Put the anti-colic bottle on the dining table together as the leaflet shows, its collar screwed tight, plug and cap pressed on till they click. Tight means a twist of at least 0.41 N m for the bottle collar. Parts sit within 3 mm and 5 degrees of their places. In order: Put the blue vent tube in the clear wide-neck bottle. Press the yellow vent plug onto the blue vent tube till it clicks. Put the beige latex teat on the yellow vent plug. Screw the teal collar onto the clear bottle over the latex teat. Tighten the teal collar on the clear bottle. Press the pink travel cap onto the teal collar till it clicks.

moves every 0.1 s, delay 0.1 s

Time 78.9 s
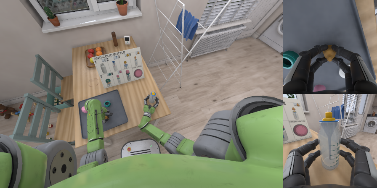C561 R526701350530506595595500470050t518467646i518532646m482532646r482467646e545640254 L428710310500600500484500401007t519511645i518488646m482490645r482511646e451637237

Re500499500 L504464502e500496500
L509456507i500508497m500507498r500492497
L519458517t499494498i500509496m500508497r500491496
L529465526i500511495m500509496r500489495
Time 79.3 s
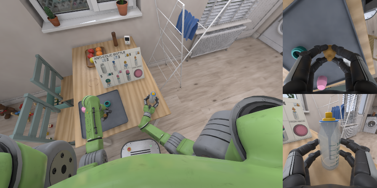C561 R526701350530506595595500470050t518467646i518532646m482532646r482467646e545640254 L431694312500600501484501401007t519511645i518488646m482490646r482511646e451634238

L537476533
L542485535i500510496r500490496
L546489534t500493497
L548489530
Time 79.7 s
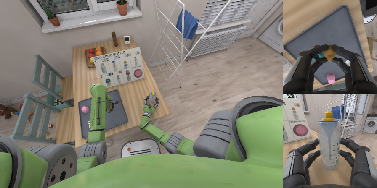C561 R526701350530506595595500470050t518467646i518532646m482532646r482467646e545640254 L447686326499600500484500401006t519511646i518489645m482490645r482510645e451630251

L550489525
L552488520
L554488517
L555488514
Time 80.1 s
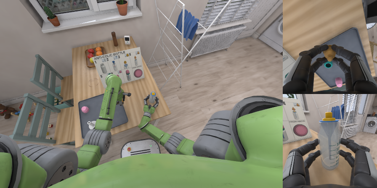C561 R526701350530506595595500470050t518467646i518532646m482532646r482467646e545640254 L468681336499600500484500401006t519511645i518488645m482490645r482510645e456626262

L554488513
L554488513
L554488513
L554488513
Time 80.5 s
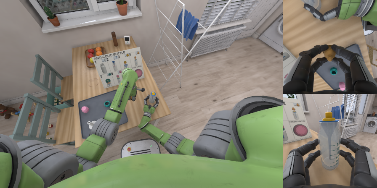C561 R526701350530506595595500470050t518467646i518532646m482532646r482467646e545640254 L491676342499600500484500401006t519511645i518489645m482490645r482510645e465620272

L554488513
L554488513
L552488512
L548490511
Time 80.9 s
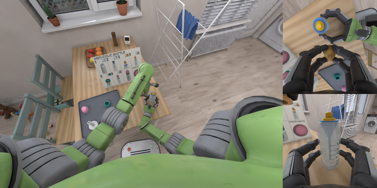C561 R526701350530506595595500470050t518467646i518532646m482532646r482467646e545640254 L513672348499600499484499401006t519510645i518489645m482490645r482510645e478611282

L534498508
L520505505
L507506501t499493497i501510496m501508497r501490496
hold
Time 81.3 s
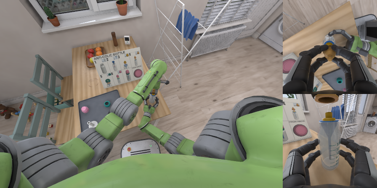C561 R526701350530506595595500470050t518467646i518532646m482532646r482467646e545640254 L526672351499600499484499401006t519510645i518489645m482490645r482510645e484607286

L498499499t499495498i501508497m501506498r501492497
Lt499496499i501506498m501504499r501494498
Li501506498m501504499r501494498
Lt499496498i501506497m501504498r501494498
